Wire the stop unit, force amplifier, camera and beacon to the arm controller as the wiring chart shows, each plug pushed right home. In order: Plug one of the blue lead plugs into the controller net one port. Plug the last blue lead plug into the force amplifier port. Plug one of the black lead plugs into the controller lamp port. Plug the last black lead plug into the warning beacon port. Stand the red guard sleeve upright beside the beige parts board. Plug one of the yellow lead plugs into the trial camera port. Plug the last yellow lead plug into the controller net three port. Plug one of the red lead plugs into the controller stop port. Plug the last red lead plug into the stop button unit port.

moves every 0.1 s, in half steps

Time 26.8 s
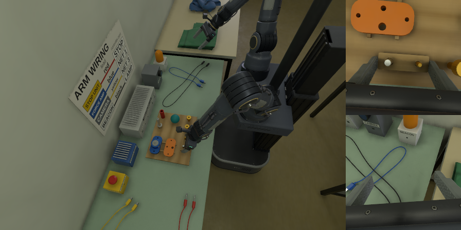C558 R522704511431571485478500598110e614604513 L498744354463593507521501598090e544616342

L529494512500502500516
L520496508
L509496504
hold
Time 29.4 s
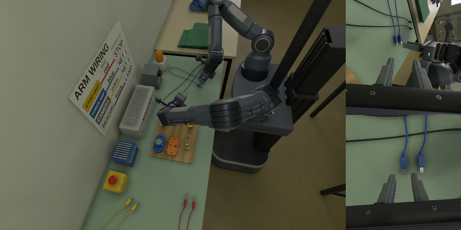C558 R529734455479597515556499583027e546642515 L500707410539542582544413524032e532634332

L500482535513514485500
L501492514505506495500
hold
hold
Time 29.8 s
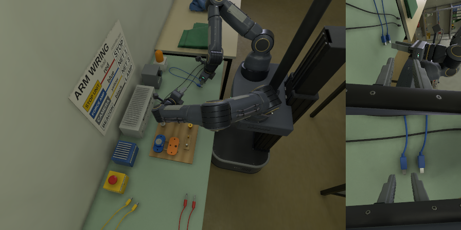C558 R529734455479597515556500583027e546642515 L500704415547534581539409516032e527638335

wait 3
R502498502
hold
hold
R500516502498500502493
R497534505
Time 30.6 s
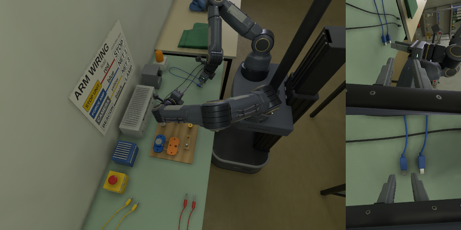C558 R529737455478597514556500583027e546642516 L500705415547534581539409516032e527638335

R496544509
R494544510
R494538510
R495532505
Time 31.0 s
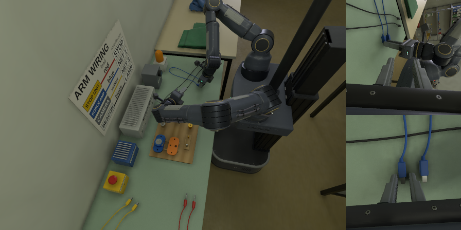C558 R527745457478597514556500583020e543648516 L499705415547535581539409516032e527638335

R498518502
hold
R502498502
R502498502500500500480
hold
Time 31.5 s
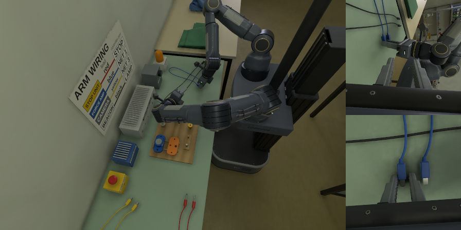C558 R527747457478597514556500583020e543650515 L500705415547535581539409516032e527638335

hold
hold
hold
hold
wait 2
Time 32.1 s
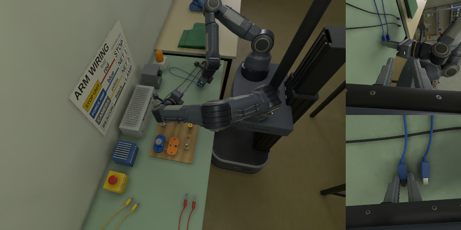C558 R527747457478597514556500583013e543650515 L499705415547534581539409516032e527638335

R500470502e512484508
R498440502500498502500e525462511
R489422498504482501500e531452509
R475426491506464499500
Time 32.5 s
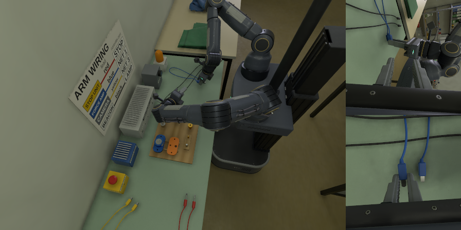C558 R526737457477596514552500585013e547643517 L500705415547534581539409516032e527638335

R464446488510452498500
R462468486510446498500
R460482487510444500500
R460484487510442500500e496506501
